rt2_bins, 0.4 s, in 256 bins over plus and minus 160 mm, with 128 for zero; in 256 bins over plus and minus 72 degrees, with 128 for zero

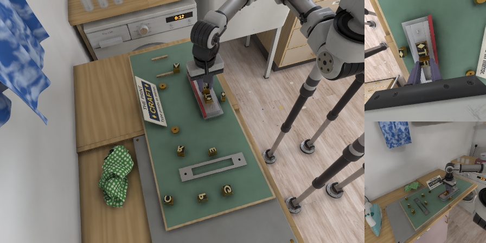R 584 -162 940, 0 0 -100, 100 1 0, 23. Base. Camera 760 387 1624, -7 -53 -84, -96 26 -8

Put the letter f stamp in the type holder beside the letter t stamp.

0 128 129 125 128 128 128 212 128 128 128
